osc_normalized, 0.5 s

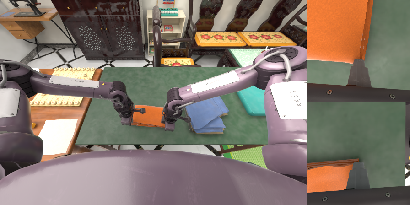R 347 -75 791, 1 1 -100, -100 6 -1, 0. L 369 156 794, 0 0 -100, -100 5 0, 0. Base. Head 2 58. Camera 125 4 1413, 53 2 -85, 4 -100 0

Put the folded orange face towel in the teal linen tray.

[0.145, 0.020, 0.150, -0.001, 0.046, 0.002, 0.66, 0.133, -0.038, 0.142, 0.005, 0.047, 0.001, 0.64, 0.000, 0.000, 0.000, 0.000, 0.000]
